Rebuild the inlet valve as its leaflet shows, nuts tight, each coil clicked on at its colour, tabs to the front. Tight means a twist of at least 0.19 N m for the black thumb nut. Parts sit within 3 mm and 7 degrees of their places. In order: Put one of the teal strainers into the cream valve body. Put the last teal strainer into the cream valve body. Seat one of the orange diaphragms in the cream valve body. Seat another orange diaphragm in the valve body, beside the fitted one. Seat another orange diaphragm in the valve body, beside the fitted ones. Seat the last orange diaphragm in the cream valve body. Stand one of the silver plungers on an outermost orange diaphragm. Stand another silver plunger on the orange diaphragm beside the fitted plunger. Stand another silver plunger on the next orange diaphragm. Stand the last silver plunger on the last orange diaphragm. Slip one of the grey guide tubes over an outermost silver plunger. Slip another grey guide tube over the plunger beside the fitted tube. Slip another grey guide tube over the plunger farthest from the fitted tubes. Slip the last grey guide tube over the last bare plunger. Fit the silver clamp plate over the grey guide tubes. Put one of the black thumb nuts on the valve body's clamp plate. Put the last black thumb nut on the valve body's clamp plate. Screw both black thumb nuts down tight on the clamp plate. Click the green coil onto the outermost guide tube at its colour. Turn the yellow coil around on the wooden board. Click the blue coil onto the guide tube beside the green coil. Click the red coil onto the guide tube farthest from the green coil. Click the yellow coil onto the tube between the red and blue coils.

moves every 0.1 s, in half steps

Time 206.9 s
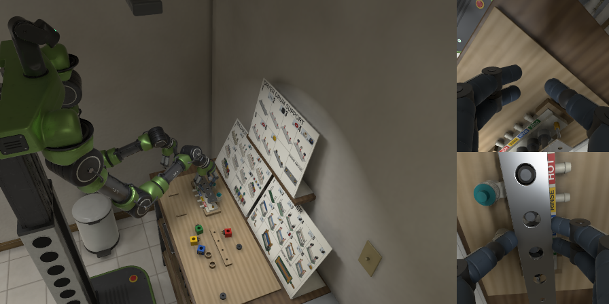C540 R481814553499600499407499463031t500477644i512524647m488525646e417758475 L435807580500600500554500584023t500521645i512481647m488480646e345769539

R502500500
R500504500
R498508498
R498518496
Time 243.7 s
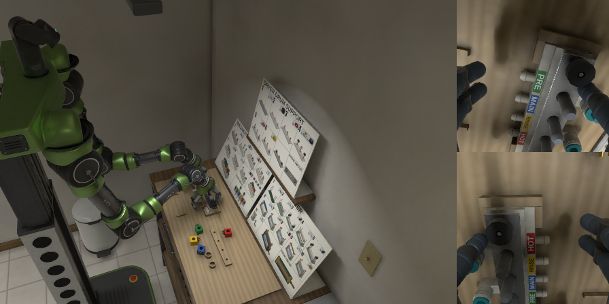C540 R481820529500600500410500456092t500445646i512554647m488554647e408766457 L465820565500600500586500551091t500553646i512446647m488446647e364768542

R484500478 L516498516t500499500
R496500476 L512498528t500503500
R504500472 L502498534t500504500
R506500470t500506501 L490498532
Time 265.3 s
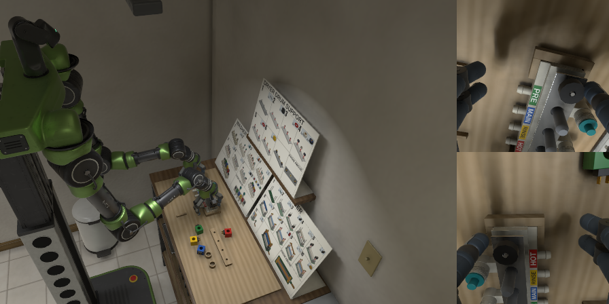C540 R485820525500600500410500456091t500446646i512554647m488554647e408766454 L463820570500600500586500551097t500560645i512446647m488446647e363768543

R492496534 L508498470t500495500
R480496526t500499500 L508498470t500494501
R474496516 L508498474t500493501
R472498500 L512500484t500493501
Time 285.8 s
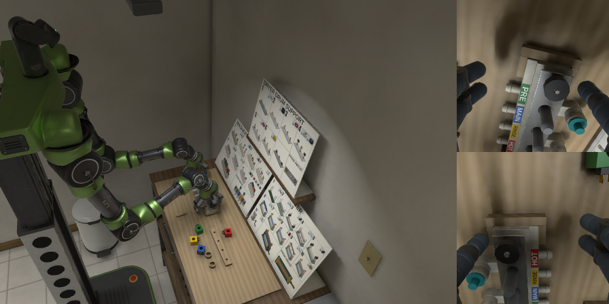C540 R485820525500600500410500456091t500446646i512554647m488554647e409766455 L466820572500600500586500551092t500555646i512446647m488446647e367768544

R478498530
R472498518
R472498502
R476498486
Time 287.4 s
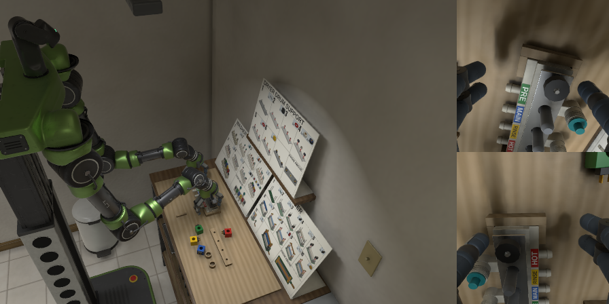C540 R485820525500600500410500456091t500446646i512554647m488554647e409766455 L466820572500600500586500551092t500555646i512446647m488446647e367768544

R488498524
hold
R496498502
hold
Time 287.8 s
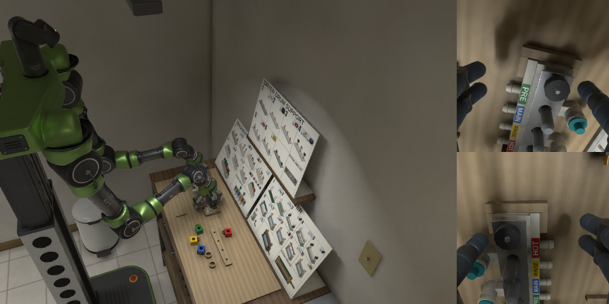C540 R484820528500600500410500455092t500445646i512554647m488554647e409766457 L466820572500600500586500551092t500555646i512446647m488446647e366768544

hold
R502500500500498500500t500503500i500496500m500496500 L502498502500492500500t500497500i500503500m500503500
R506500500500496500500i500497500m500498500 L504498504500482500500t500492500i500508500m500508500
R512500502500492500500t500513500i500490500m500490500 L508498504500474500500t500489500i500511500m500511500
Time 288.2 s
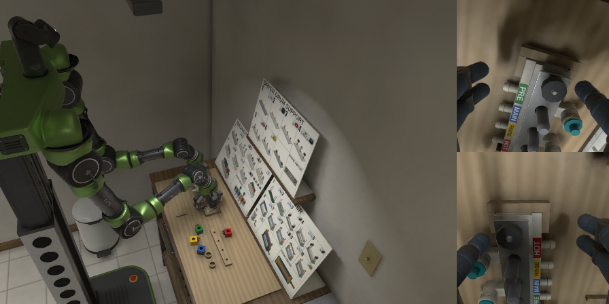C540 R485820529500600500411500454087t500448646i512551647m488552647e410765457 L467820573500600500583500556083t500550646i512451647m488450647e367767544

R514500504500492500500t500506500i500494500m500494500 L512498504500468500500t500495500i500503500m500504500
R516500506500490500500t500511500i500488500m500489500 L514498506500462500500i500501500m500502500
R516500506500490500500t500511500i500488500m500488500 L516498508500460500500t500493500i500508500m500508500
R516500506500490500500t500511500i500488500m500488500 L514498508502460500500t500489500i500511500m500512500
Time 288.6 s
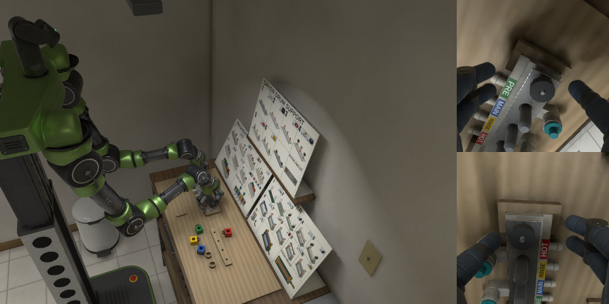C540 R488820530500600500414500449060t500462646i512538647m488539647e412765459 L469820574500600499568500573068t500543646i512457647m488458647e372766544

R516498506500490500500t500512500i500488500m500488500 L514498506502462500500t500489500i500511500m500512500
R512498504500490500500t500512500i500488500m500488500 L510498504500466500500t500488500i500512500m500512500
R510498504502492498500t500513500i500488500m500488500 L508498504500472500500t500488500i500512500m500512500
R506498502t500513500i500487500m500487500 L506498502t500487500i500513500m500513500
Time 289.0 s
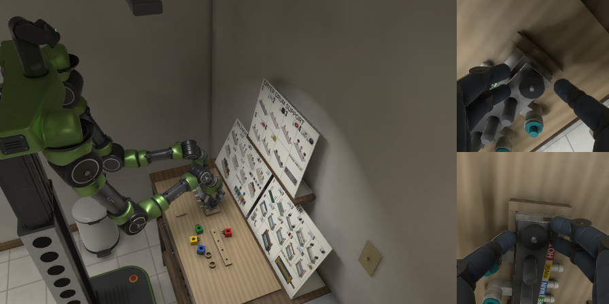C540 R490820531500600500417500444031t500476646i512524647m488525647e414764460 L472820575500600500552500585039t500528646i512472647m488472647e377765545

Rt500513500i500487500m500487500 Lt500487499i500513499m500513499
R500498500500500500500t500506500i500499500m500489500 Lt500487500i500513500m500513500
R500500500500504500500t500503499i500495498m500497499 L498498500500504500500t500495498i500504499m500504499
R500500500500524500500t500512494i500488495m500490495 L500500500500522500500t500489495i500508497m500508497
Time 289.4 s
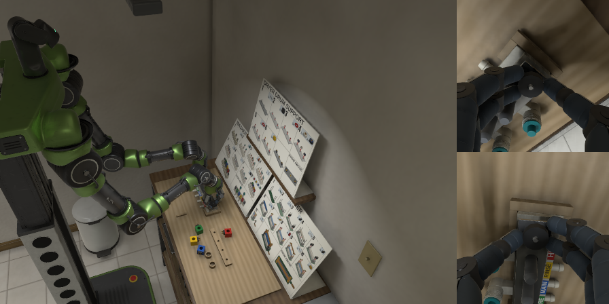C540 R490820531500600500416500445021t500483646i512522648m488520648e414764460 L472820575500600500552500585019t500518646i512482647m488482647e377765545

R498500500500546500500t500521489i500480492m500483492 L498500500500542500500t500481490i500513494m500515493
R498498502500562500500t500525487i500476491m500478491 L498498500500556500500t500478490i500515494m500518493
R496498502500570498500t500525487m500477490 L498498500500562500500t500479490i500516494m500518493
R496498502500572498500i500477491 L498496500500564498500t500478489i500517493m500519492
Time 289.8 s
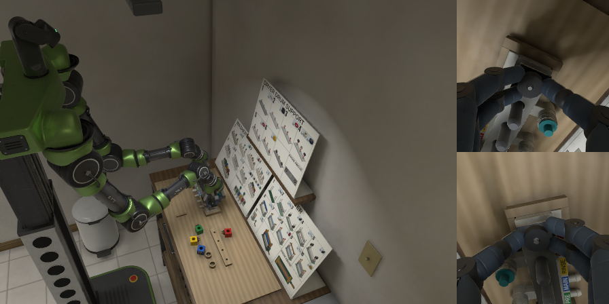C540 R490820531499600500403499478021t500484645i512520647m488523648e415763463 L472820575499600500577501563015t500516644i512484646m488483646e374766545

R498498502500574498500m500475490 L498496500500562498500t500477489i500518493
R498500502500574498500 L496496500500544498500i500517493
R498500504500572498500 Lt500483492i500513495m500514494
R498498506502552498500 Lt500494498i500504499m500505499
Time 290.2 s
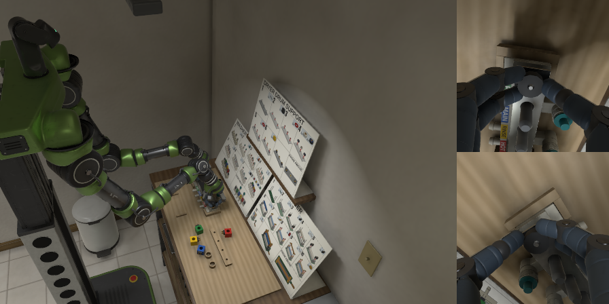C540 R490820530499600499402499518018t500484645i512509644m488529649e417761467 L472820575500600500590500543015t500516644i512485645m488484645e372766546

R498498510502532498500t500526487i500488494m500472491 Lt500501500i500499500m500499500
R500498514t500516493i500499500m500474492 Lt500503500i500496500m500495501
Rt500501499i500514505m500485496 L498500502500494500500t500503500i500495500m500494500
R500498516502504496500t500490502i500522507m500493498 L498502502500466500500t500502500m500495500
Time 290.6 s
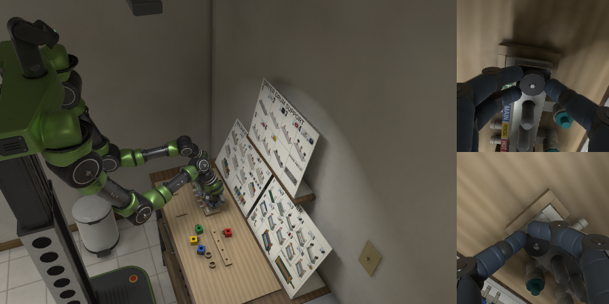C540 R490820529498600499403499525017t500485644i512507642m488529649e418760469 L472820575500600500589500545022t500520644i512481646m488481646e372766546

R500498516502498496500t500489502i500521506 L498502502498434500500
R502498514502470496500t500490501i500515503m500492497 L498500502498412500500
R502498506502440498500t500495500i500505501m500489497 L498498502500410500500t500502501i500502501m500502501
R502498502502418498500t500499500m500488497 L500498500502436500500i500505501m500506501
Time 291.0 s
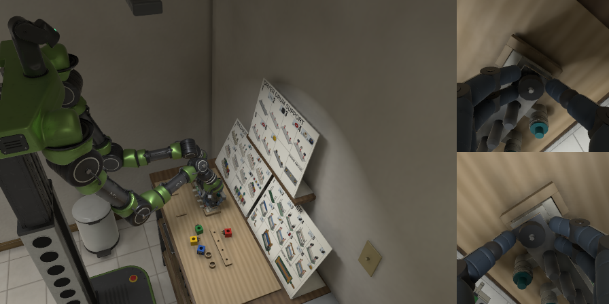C540 R490820532499600499400499503035t500474646i512524647m488528647e417761468 L472820576500600499557501582025t500522645i512480646m488479646e376765545

R502496498502410498500t500501500i500499500m500489497 Lt500495499i500503500m500503500
R500496496502408498500t500502500m500490497 Lt500485494i500509496m500510496
R500498496502412498500t500504500i500496500m500497499 L498498498500504500500t500477490i500515493m500517493
R498498498502438498500t500512500i500488500m500503501 L500498500500522500500t500478490i500515493m500517493
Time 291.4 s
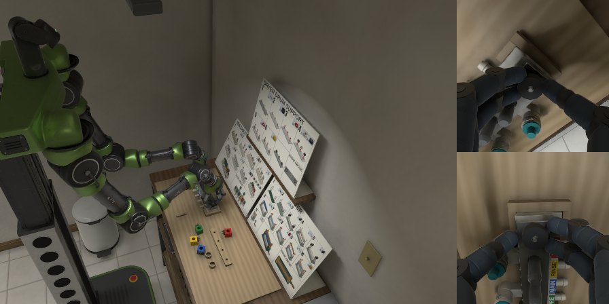C540 R490820531500600499413499451027t500477646i512522647m488519645e415763462 L472820576500600500552500585016t500517643i512485645m488482646e377765545

Rt500506498i500495498m500499500 L500496500500542500500t500478490i500515494m500518493
R498498500t500506497i500494497m500495499 L500496498500558500500m500519493
R498500500502504500500t500505497i500493497m500494499 L498498498500564500500i500515494
R500498498500524500500i500492497m500495499 L500496498500564498500m500519492
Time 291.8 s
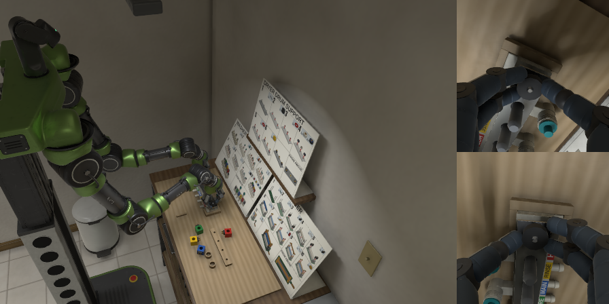C540 R490820531500600500416500446021t500482644i512522647m488517645e414764460 L472820576499600500578501563015t500516643i512486645m488482646e374766545

R500498498500546500500t500507498i500490497m500495499 L500496498500560498500
R498498498500562500500t500508497i500489497m500494499 L500496498500542498500t500485494i500510496m500515494
R498498500500568498500t500509497m500494499 Lt500487495i500509497m500514495
R498498498500570498500t500510496i500490497m500493498
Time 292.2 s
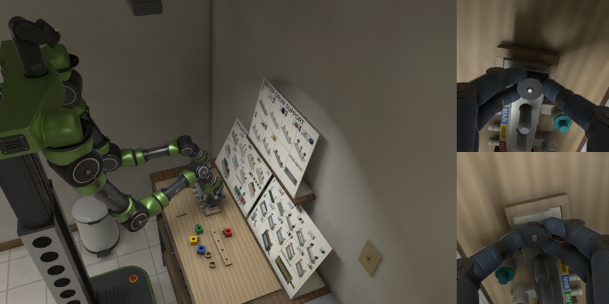C540 R490821531500600500402500479018t500483644i512519646m488516645e415763463 L472820576500600500590500543016t500516643i512486645m488482646e372766546

R500498498500570498500t500511496i500489497m500492498 Lt500486495i500509497
R500496498500570500500t500512496
R498496498500566500500t500513495i500488496m500491497
R498496500500548500500i500487496
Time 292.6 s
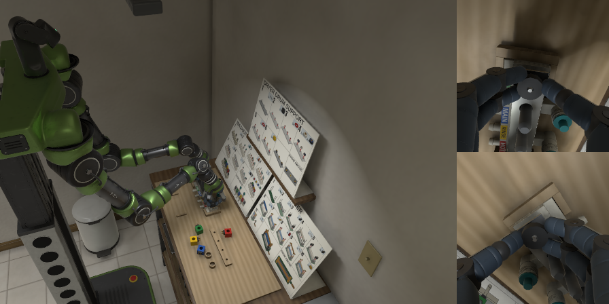C540 R490820531500600500401500516018t500483644i512520647m488516646e417761468 L472820576500600500590500543016t500516644i512486645m488482646e372766546

Rt500514494i500486495m500490496
Rm500489496
Rt500515494i500486495m500488496
Rt500516493i500485494m500487495 Lt500483493i500511496m500515494
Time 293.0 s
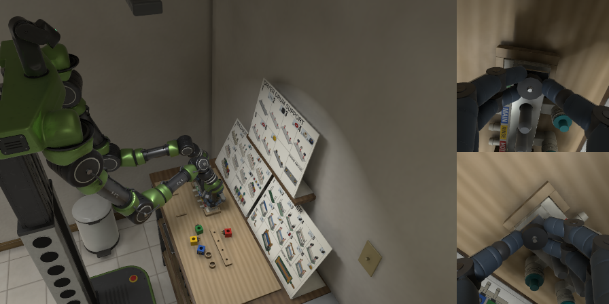C540 R490820531500600499404500526017t500483644i512519647m488516646e418760469 L472820576500600500590500544016t500516644i512486645m488482646e372766546

Rt500512495i500488496m500490496 Lt500486495i500509497m500513496
Rt500504499i500496499m500497499 Lt500495498i500503499m500504499
Rt500499500i500501500m500501500 L496498498t500501500i500499500m500499500
Rt500498500i500503500m500502500 Lt500502500i500498500m500498500
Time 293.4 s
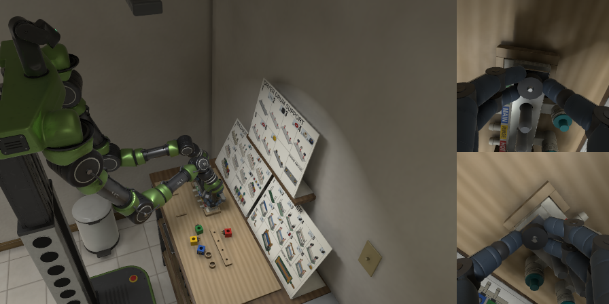C540 R490820531500600499404500526020t500482644i512519647m488517646e418760469 L472820576500600500590500544019t500518644i512485645m488480646e372766546

R498498502502494498500t500497500i500504500m500503500 L496498498500494500500t500503500i500497500m500497500
R498498500500466500500 L498498498500468500500
R498500498500438500500 L498498498500436500500i500498500m500499500
R498500496500416500500 L498498498502414500500
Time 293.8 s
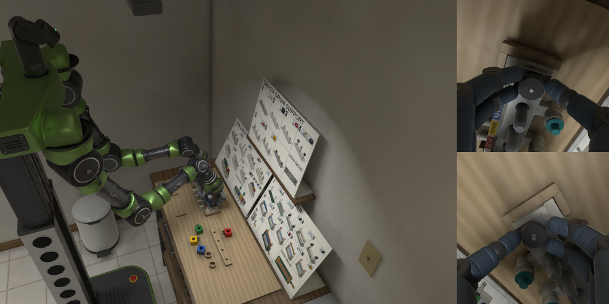C540 R490820532500600499400500503025t500479644i512523647m488519646e417761467 L472820576500600499577501563023t500521644i512482645m488478646e373766546

R498500496502410500500m500502500 L500498498502410500500t500499501i500502501m500504500
R498500496502406500500t500498501m500503501 L502498500502436500500t500493501m500510500
R500498498502412500500t500502501i500495500m500498501 Li500503501m500504500
R502498500502438498500t500506501i500492500m500494501 L500498500t500499501i500499501m500499500
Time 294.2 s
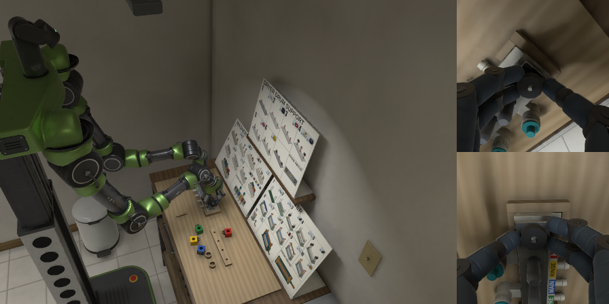C540 R490820531499600499413499450024t500479645i512521647m488520647e415763461 L472820576500600500551500586019t500517646i512483647m488480647e377765545

Rt500506498i500494498m500495498 L500498500500504500500t500493497i500507498m500509497
R500498502t500514494i500487495m500489496 L498498500500522500500t500486493i500514495m500516494
R500498500500504500500t500522489i500479491m500482492 L500498500500542500500t500484492i500515494m500517494
R502498500500524500500t500523488i500478491m500480492 L500498498500558500500t500483492i500515494m500518493
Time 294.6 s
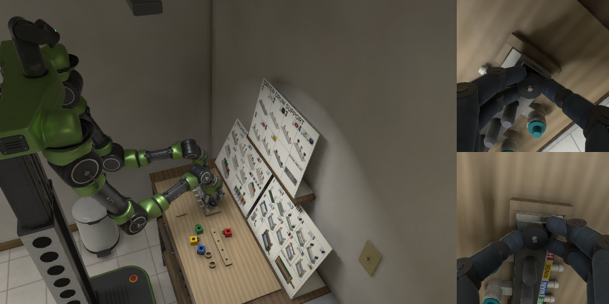C540 R490821531500600500416500445020t500483644i512522647m488519646e414764460 L472820576500600500563500577015t500516644i512485646m488482647e376765545

R500498500500544500500t500522489 L500498498500564500500m500517494
R500498502500558498500 L498496498500564498500t500484493
R500498502500566498500i500478491 L498498498500560498500t500486494m500514495
R498498500500568498500t500517492i500485495m500484494 L498498498500542498500i500509496m500513495
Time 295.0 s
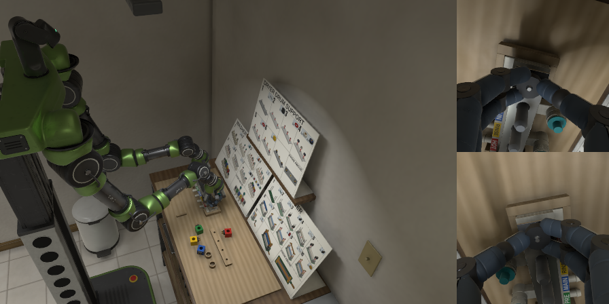C540 R491821531499600499403499476010t500489641i512515645m488515645e415763463 L472820576500600500588500548008t500513643i512489645m488485646e373766546

R498498500500564498500 Lt500487494
R498498502500546498500
Lt500485493i500511495m500515494
R498498502 Lt500482492i500513495m500517493
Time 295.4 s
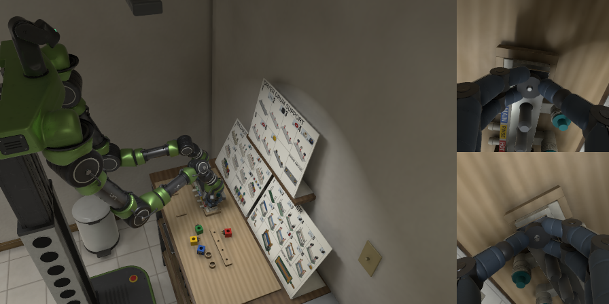C540 R491820531500600499400500500012t500488642i512517646m488516646e417761466 L472820576500600500590500543011t500514643i512489645m488484646e372766546

L498498498500500500500t500479490i500515494m500519492
Lt500478489i500516493m500521491
Rt500515493i500486495m500487495 L498500498t500483492i500512495m500516494
Rt500506498i500495499m500495499 Lt500494498i500505498m500506498
Rt500499500i500499500m500501500 Lt500501500i500500499m500500499
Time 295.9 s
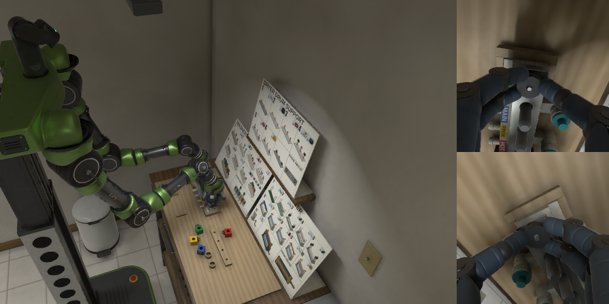C540 R491820531500600499400500501015t500486643i512519647m488516646e417761466 L472819576500600500590499543014t500515644i512487646m488482647e372766546

R496500502t500499500i500501500m500502500 L498502498t500502500i500499500m500499500
R496500502502494500500t500498499i500502499m500503499 L498502498500496500500t500502500i500498500m500499500
R496500502500466500500t500498499i500502499m500504499 L498502498500482500500t500503500i500496500m500498500
R498500500500436500500i500502499m500503500 L496502498500466500500t500506500i500491500m500496499
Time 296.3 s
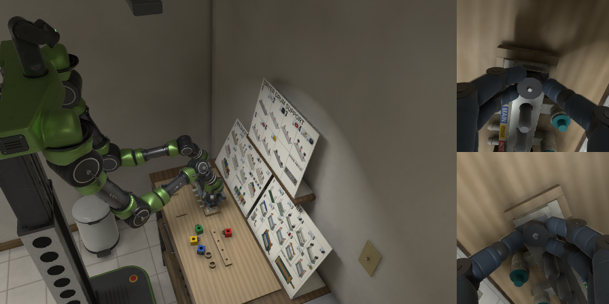C540 R490820532500600500400500494021t500482643i512522646m488519646e416762466 L472820576500600500589500546020t500519644i512485646m488479647e372766546

R498498498500412500500t500499500 L498502498500456500500t500506501i500490500
R498498496502410498500t500498503i500496500m500497501 L498500498500450500500t500504501i500493501m500498500
R498498498502436498500t500503503i500492501m500494501 L498498498500436500500i500498501
R498500498502468498500t500505499i500493498m500493498 L498498500500426500500t500497501i500503501m500503501
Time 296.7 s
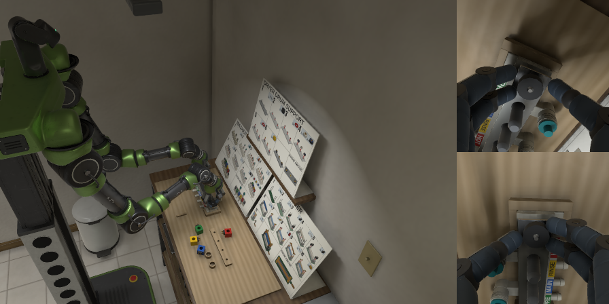C540 R490820532500600500415500448022t500481645i512520647m488519647e414764461 L472820576500600499571500570031t500524645i512476647m488476646e374766545

Rt500515493i500487495m500487495 L500498500502442500500t500489500i500512500m500511500
R498502500500504500500t500521489i500482492m500483492 Lt500497499i500503499m500502499
R498500500500526500500t500519491i500483494m500484494 L500500498t500489496i500509497m500509497
R498498498500548500500t500512495i500488496m500490497 L500500498500504500500t500490495i500509496m500509496
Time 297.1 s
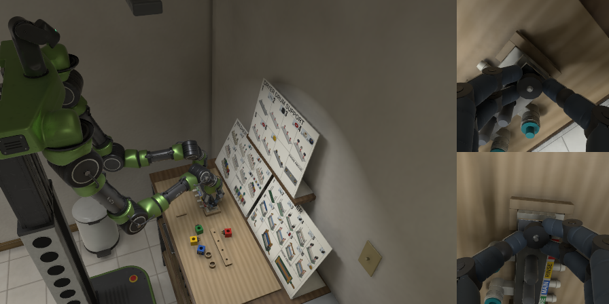C540 R490821532500600500415500448012t500486643i512517645m488514645e414764461 L472820576500600500551500586019t500517644i512481646m488481646e377765545

R498498498500564500500t500513495i500486496 L500498498500522500500t500489496i500510497m500510497
R498498498500568500500t500516493i500484494m500487495 L500498500500542500500m500510497
R498498498500550500500t500520491i500482493m500484494 L498498500500558500500t500490496i500509497
Rt500521490i500481492m500483493 L498498500500564500500t500489496m500511497
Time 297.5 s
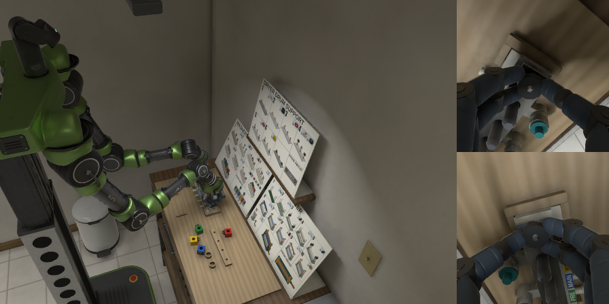C540 R490820532500600500402500482014t500485643i512518646m488514645e415763464 L472820576500600500567500574015t500515644i512484646m488483646e375765545

Rm500484493 L498498500500564498500t500488495i500510497m500513496
L498498500500560498500t500487495
R498500500500502498500 L496498500500542498500t500486494i500511496m500515495
Lt500486494i500510496m500514495
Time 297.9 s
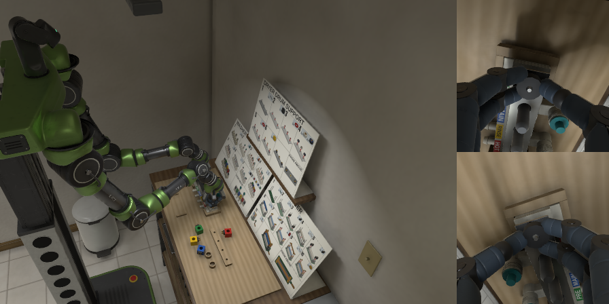C540 R490820532500600500401500485011t500487643i512516645m488512645e415762464 L472820576500600500589500546012t500514643i512486645m488484646e372766546

Lt500485494i500511496
Lt500484493m500516494
Lt500482492i500512496
Rt500516493i500485495m500488496 Lt500486494i500509496m500513495
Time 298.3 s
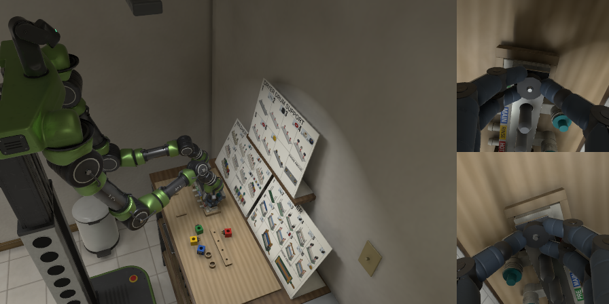C540 R490820532500600500401500485013t500486643i512518646m488513645e415762464 L472820576501600500590500544014t500515644i512486645m488483646e372766546

Rt500506498i500494499m500495499 Lt500495498i500504499m500505499
R496500498500500500500t500500499i500499500m500500499 Lt500501500i500499500m500500499
R496500498t500499499i500501499m500501499 Lt500501500i500498500m500499500
R498500498500496500500t500498499i500502499m500502499 L498500500500494502500t500502500i500497500m500497500
R498498498500474500500t500498500i500503499m500504500 L498500498500468502500t500503500i500496500m500496500
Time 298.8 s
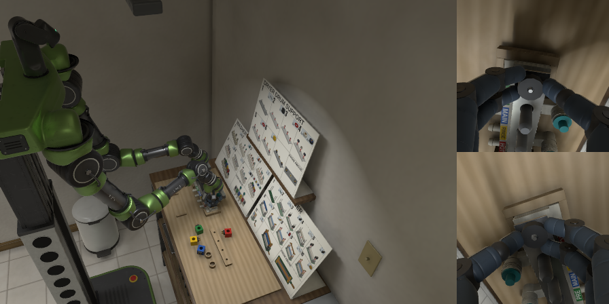C540 R490820532500600500401500485018t500483643i512520646m488515645e415762464 L472820576500600500590500544019t500518644i512484646m488480647e372766546

R498498498500452500500t500497501i500501500m500505501 L498498498500436500500t500503500i500495500m500497500
R498498498500434500500t500496502i500501501m500506502 L498498496500414500500t500503500
R500498498502432500500t500500502i500499501m500499502 L500498498502412500500t500498501i500503501m500504500
R500500498502452500500t500507501i500491501 L500498498502438500500t500494501i500505501m500510500
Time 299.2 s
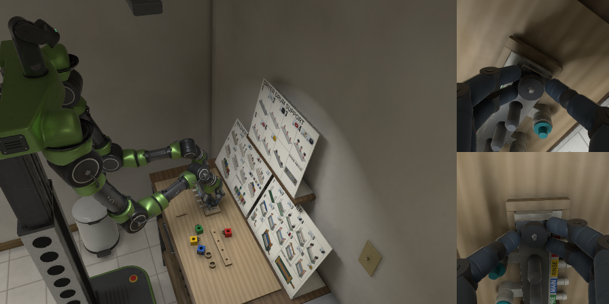C540 R490820532500600499412500453025t500479645i512522646m488520646e414764461 L472820576500600499562501578024t500521645i512480646m488478646e376765545

Rt500503500m500496500 L500498498502468500500t500499500i500501500m500502500
R500502500t500504500i500495500m500500499 Lt500490496i500508497m500509497
R500502500500504500500t500501500i500499499m500498499 L498500500500502500500t500495500i500505500m500505500
R498502500500524500500t500510496i500493497m500492497 L498500502500522500500t500491497i500507498m500508498
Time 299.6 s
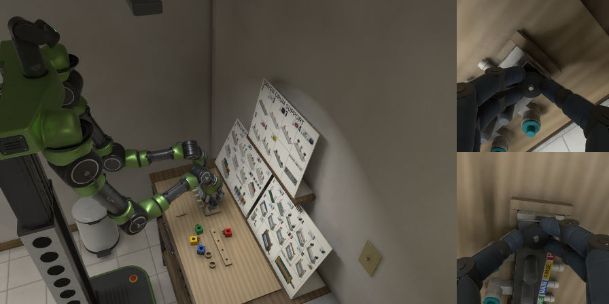C540 R490820532500600500417500444017t500483645i512515647m488518646e414764461 L472820576500600500551500586013t500515644i512485646m488485646e378765545

R498500500500546500500t500519491i500486494m500484495 L498502500500542500500t500484493i500513495m500514495
R498500500500564500500t500524487i500481491m500481492 L498504500500558500500t500476487i500520491m500520491
R498500502500570500500i500483493 L498502500500564500500t500479489i500516493
R496498502500572500500t500520490i500484493 L496500500500566500500i500516493
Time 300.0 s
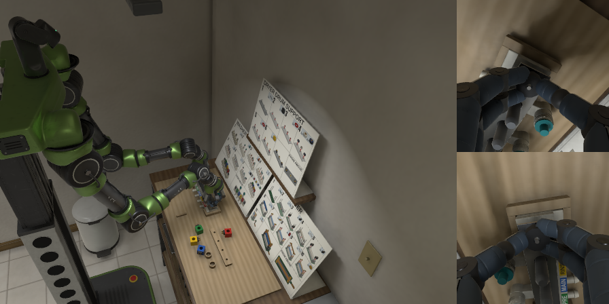C540 R491821531500600500404500474006t500489642i512512645m488513645e415763463 L472820576500600500574500567006t500511643i512488645m488488645e374766545

R496498502500570498500 L496500500500562500500
R496498502500572498500 L496500500500544498500
R496498504500568498500 L494504500t500485493
R498498504500548500500 L494506500498508502500t500493497i500510495m500511495
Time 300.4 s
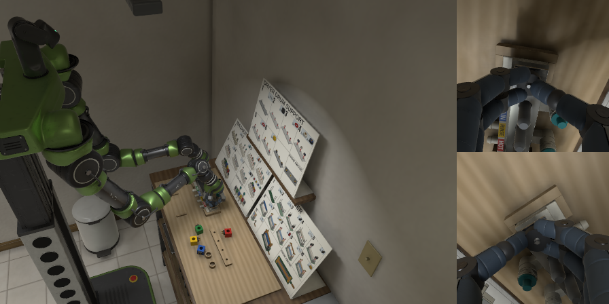C540 R490821530500600500401500516006t500488643i512508644m488514645e417761468 L472819576501600501590499544000t500507640i512491644m488488645e372766546

R496498506500526500500t500515493i500494497m500487495 Lt500507503i500496501m500498499
Rt500502500i500504501m500494499 Lt500515504i500488502m500489502
Rt500494502i500513504m500501500 L498512500498494502500t500516505i500486503m500487503
R498500514t500493502i500518507m500502500 L496510500498466502500t500517505i500485503m500485504
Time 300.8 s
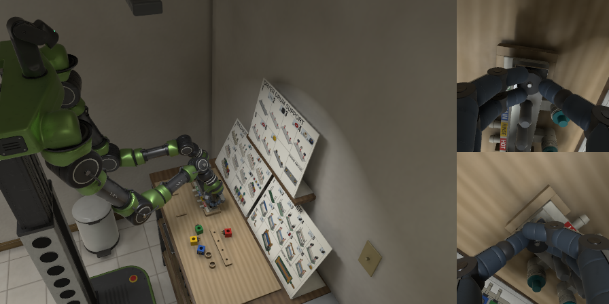C540 R490820530500600500404500527005t500487643i512499639m488518647e418760469 L472819576501600501590499543015t500519644i512486644m488487644e373766546

R498502514500494500500t500493501i500520507m500503500 L494512500498434502500t500509502i500485503m500485504
R498502514500468500500t500493501i500525508m500505500 L498506502500412500500t500502500i500493501
R496502512502436500500t500494501i500529508 L500498502502410500500t500494499i500505500m500504500
R496502512502414500500i500530508m500502500 L500498502502438500500t500486499i500512499m500514499
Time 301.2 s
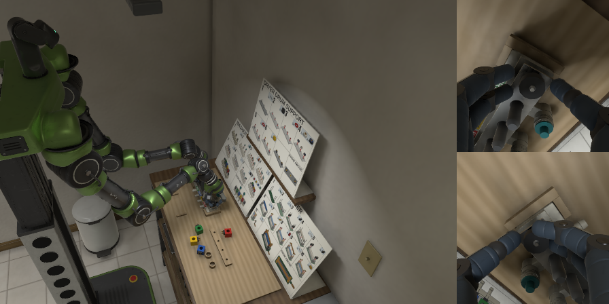C540 R490820531499600499401499510024t500479645i512516645m488522646e417761467 L472820575500600500562501578035t500525646i512475647m488472648e376765545

R498500508502408498500i500513503 L502498502500468498500i500513500m500503499
R500500502500406498500i500499500 L504500500500490498500t500497499i500502499m500508498
R502500498502412498500t500504500i500494499m500497500 L508500496500502498500t500488495i500509497m500519495
R504498496502438498500t500510500i500486499m500489500 L508500494500520498500t500480490i500515494m500528492
